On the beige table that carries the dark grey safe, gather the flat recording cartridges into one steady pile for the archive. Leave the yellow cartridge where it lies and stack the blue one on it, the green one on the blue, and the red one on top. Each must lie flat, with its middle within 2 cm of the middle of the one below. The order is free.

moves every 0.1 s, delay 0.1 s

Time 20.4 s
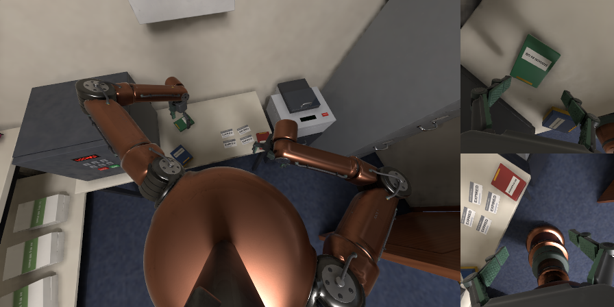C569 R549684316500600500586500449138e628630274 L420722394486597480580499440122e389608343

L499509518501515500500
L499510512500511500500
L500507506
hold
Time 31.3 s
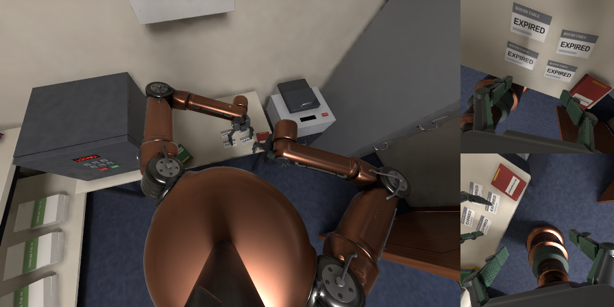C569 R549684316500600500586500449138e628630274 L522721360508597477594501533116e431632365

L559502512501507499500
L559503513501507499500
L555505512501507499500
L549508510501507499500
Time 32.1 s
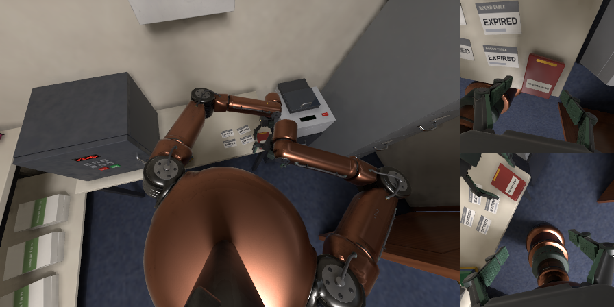C569 R549684316500600500586500449138e627630274 L559726368503597475599501517116e472639364

hold
L500500500501500499500
hold
hold
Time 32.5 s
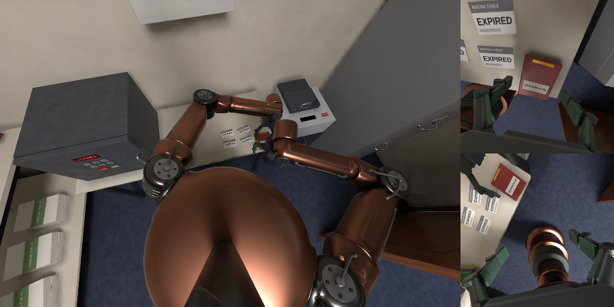C569 R549684316500600500586500449138e628630274 L560727368504597476599500517116e473640363

L499507499
L499514498
L499519498500501500500
L500517499
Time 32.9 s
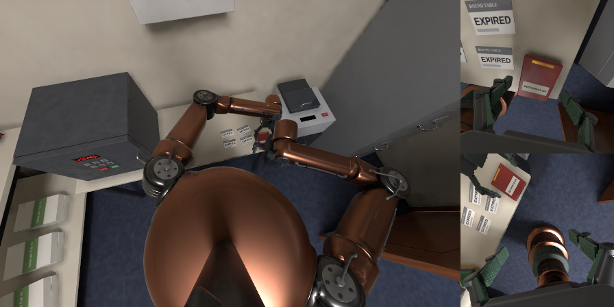C569 R549684316500600500586500449138e628630274 L560729368504597476599500517116e473641363

L499512500
L500507500
L500503500
hold
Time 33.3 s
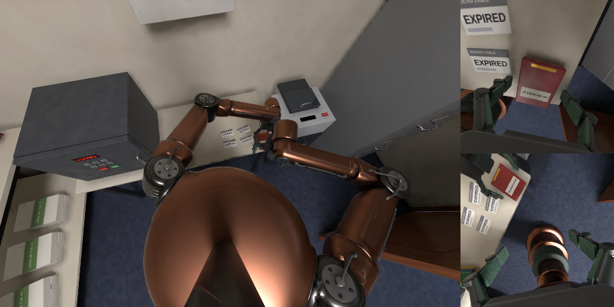C569 R549684316500600500586500449138e628630274 L560734368504597476599500516116e474644362

hold
L500500500500500500464
hold
hold
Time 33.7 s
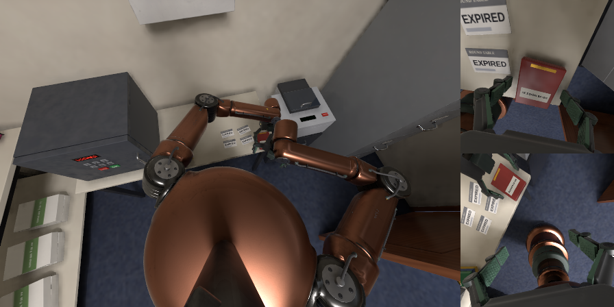C569 R549684316500600500586500449138e628630274 L560735368504597476599500516115e474644361

hold
hold
hold
hold
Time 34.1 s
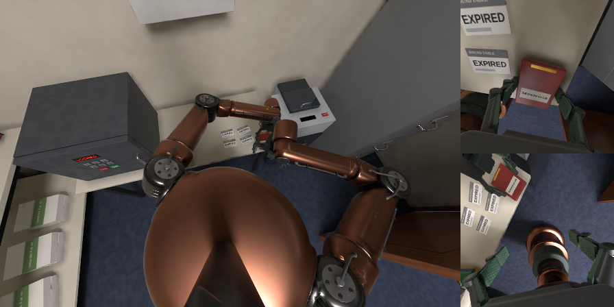C569 R549684316500600500586500449138e628630274 L560735368504597476599500516090e474644361

hold
hold
hold
hold
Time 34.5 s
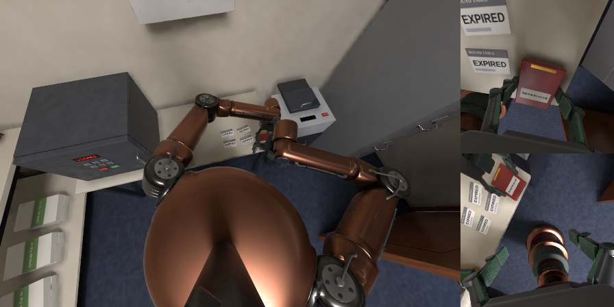C569 R549684316500600500586500449138e628630274 L560735368504597476599500516089e474644361

hold
L500486499e497490505
L500473499e495483507
L500465501e494479508
L499468501
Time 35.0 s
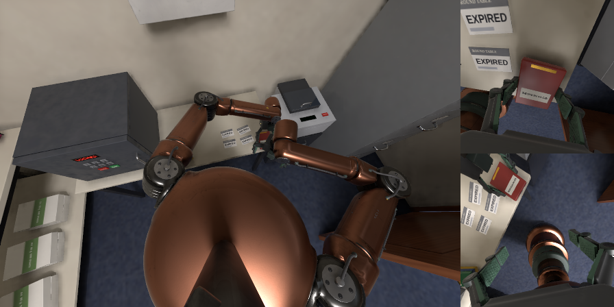C569 R549684316500600500586500449138e628630274 L560730368504597477599499516089e473641363

L500480500
L500490500
hold
hold
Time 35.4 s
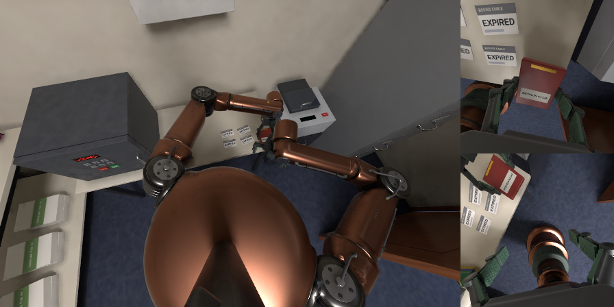C569 R549684316500600500586500449138e628630274 L560722368504597476599500516089e472637364

hold
L488497497500498500500
L475495494500497500500
L458491491500495500500
L448489489499494500500
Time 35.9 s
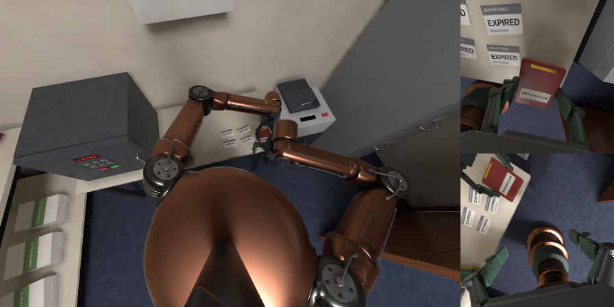C569 R549684316500600500586500449138e627630274 L556721367504597477598500518089e467636365

L443488488499492500500
L442489487499492500500
L442488487499492501500
L441488486499492501500e442480494
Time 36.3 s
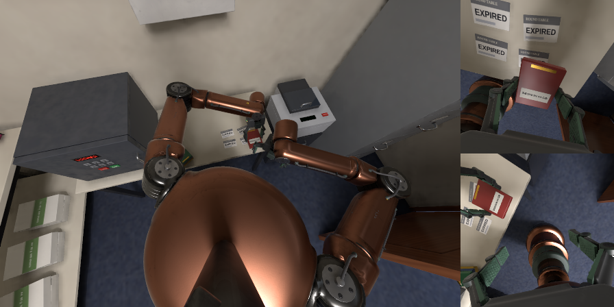C569 R549684316500600500586500449138e628630274 L536718363508597478596499527089e444633367

L440489486499492501500
L440490486499492501500
L440491487499492500500
L440492487499492500500
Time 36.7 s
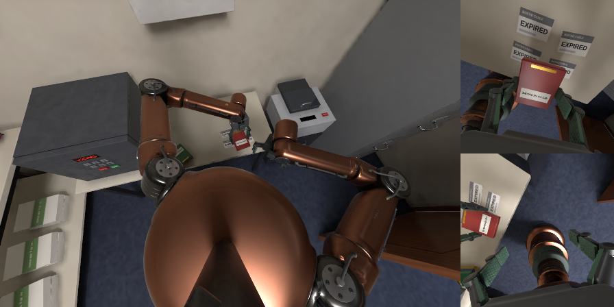C569 R549684316500600500586500449138e628630274 L514713358510597479593499537089e422626363

L440495487499492500500
L440496488499492501500
L440498488499492501500
L440499488499492501500
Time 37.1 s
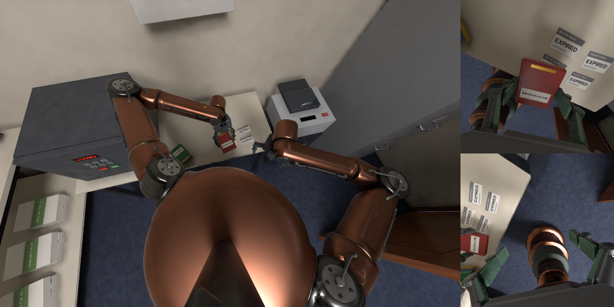C569 R549684316500600500586500449138e628630274 L492711353512597479589499546089e401616353

L440500487499492501500
L440500487499492501500
L440500487500492500500
L440500487500493500500
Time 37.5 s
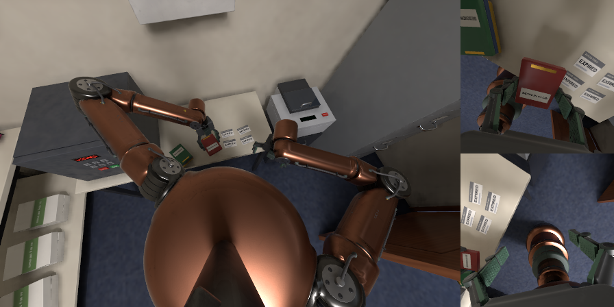C569 R549684316500600500586500449138e628630274 L470711348514597480583500556089e385603339

L439499488500493501500
L440498488499492501500
L440499488499492501500
L442502488500492501500
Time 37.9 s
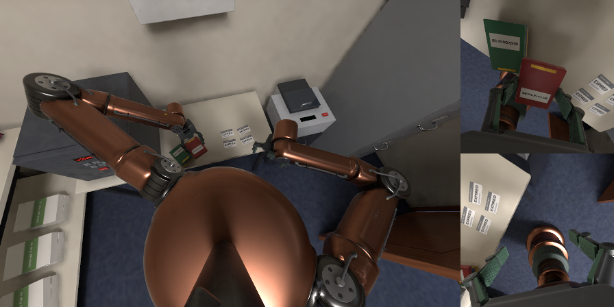C569 R549684316500600500586500449138e628630274 L447711344516597481577500563089e378586325

L447508489500493501500
L456514491500494501500
L471518494
L484518496500498501500
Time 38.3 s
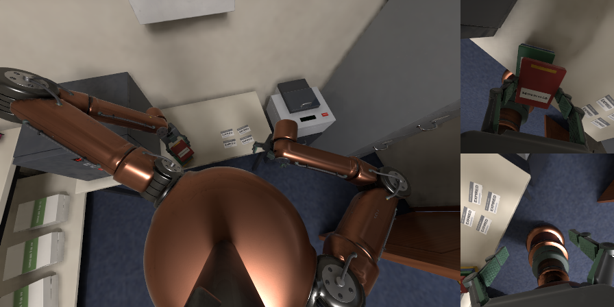C569 R549684316500600500586500449138e628630274 L427714340517597483571500570089e377576317

L495515499
L498511499
L500507500
L500505500
